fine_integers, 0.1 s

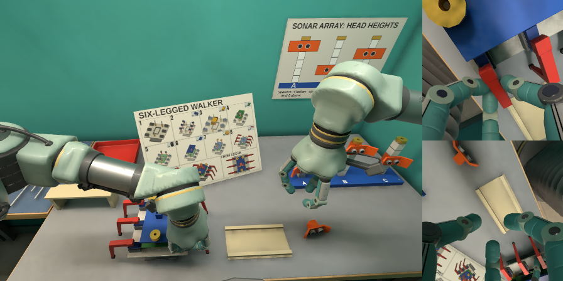R 348 -289 225, 0 0 -100, -34 94 0, 31, tips 0 -23 147, 20 11 147, -20 12 147. L 362 -33 87, 10 -6 -99, 98 -14 11, 9, tips 0 19 147, 9 -6 145, -5 -6 145. Base. Head -13 38. Camera 109 -22 602, 76 -18 -62, -23 -97 0
34775,-28864,22453,5422,-30932,-75,3064,0,-2307,14662,2023,1147,14650,-2040,1195,14675,36186,-3274,8697,22934,19857,588,950,0,1879,14722,941,-629,14476,-494,-647,14498,0,0,0,-2312,6633

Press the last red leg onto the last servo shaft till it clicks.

34799,-28863,22450,5423,-30933,-70,3054,0,-2267,14625,2037,1145,14646,-2020,1195,14667,36193,-3239,8582,22940,19866,572,1587,0,2223,14670,1344,-881,14473,-994,-849,14496,1,6,3,-2328,6633
